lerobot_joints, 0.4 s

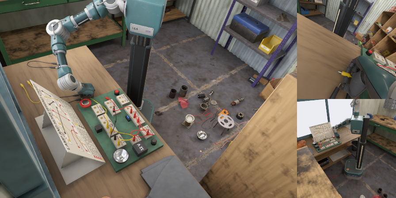R joints 44 53 -68 88 99 -88 -100, 379 -224 779, -12 -10 -99, -66 75 0, 2, tips 18 34 107, 19 59 108, 6 43 74, -10 40 66, -21 39 60. Torso joints 724. Base. Camera 1211 182 1791, -67 -3 -74, -19 97 14
{"j1.pos": 44.0, "j2.pos": 52.8, "j3.pos": -68.2, "j4.pos": 88.3, "j5.pos": 98.8, "j6.pos": -87.9, "j7.pos": -100.3, "grip.pos": 2, "thumb_x.pos": 17.5, "thumb_y.pos": 34.4, "thumb_z.pos": 106.8, "index_x.pos": 18.5, "index_y.pos": 59.2, "index_z.pos": 108.4, "middle_x.pos": 5.9, "middle_y.pos": 43.3, "middle_z.pos": 73.8, "ring_x.pos": -10.2, "ring_y.pos": 39.8, "ring_z.pos": 65.7, "little_x.pos": -21.0, "little_y.pos": 38.6, "little_z.pos": 60.0, "t1.pos": 724.3, "forward.pos": 0.0, "left.pos": 0.0, "turn_left.pos": 0.0}

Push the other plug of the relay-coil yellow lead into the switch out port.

{"j1.pos": 44.0, "j2.pos": 52.8, "j3.pos": -68.2, "j4.pos": 88.3, "j5.pos": 98.8, "j6.pos": -87.9, "j7.pos": -100.3, "grip.pos": 0, "thumb_x.pos": 18.3, "thumb_y.pos": 40.6, "thumb_z.pos": 101.9, "index_x.pos": 19.2, "index_y.pos": 50.9, "index_z.pos": 103.7, "middle_x.pos": 5.9, "middle_y.pos": 43.3, "middle_z.pos": 70.8, "ring_x.pos": -10.2, "ring_y.pos": 39.8, "ring_z.pos": 62.7, "little_x.pos": -20.0, "little_y.pos": 38.6, "little_z.pos": 56.8, "t1.pos": 724.3, "forward.pos": 0.1, "left.pos": 0.0, "turn_left.pos": 0.0}
